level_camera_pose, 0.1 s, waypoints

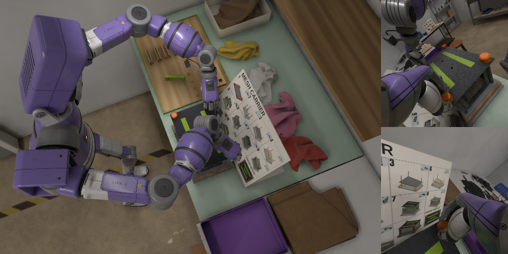R 97 1227 346, 0 100 1, 82 1 -58, 18, tips 13 29 124, 24 61 126, 6 64 125, -10 40 64. L 10 1228 570, 0 100 0, -11 1 99, 18, tips 17 -30 124, 24 -64 126, 6 -63 125, -10 -41 64. Base. Camera 1414, -5 94 35, 100 5 0
R524807337500600501582501442018t500500500i500500500m500500500r500500500 L502807392500600500489501599018t500500500i500500500m500500500r500500500 B500500500

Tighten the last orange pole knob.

R524807336500600501559501419001t505525491i498488496m499487495r500500497 L502807392501600500522500598003t499480494i498513496m500508497r500500497
